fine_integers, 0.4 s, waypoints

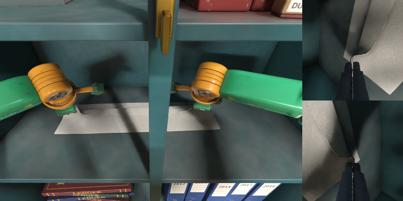R 530 -165 40, 63 -26 -73, 68 -26 68, 2. L 503 255 42, 58 35 -74, -65 -34 -67, 2. Head 0 38. Camera 140 1 350, 79 0 -61, 0 -100 0
53003,-16526,3960,20330,13903,5332,190,50253,25471,4180,-21066,12545,-4533,189,15,6582

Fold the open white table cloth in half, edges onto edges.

53064,-16378,3831,20390,13852,5308,0,50317,25251,4162,-21070,12535,-4524,0,24,6581
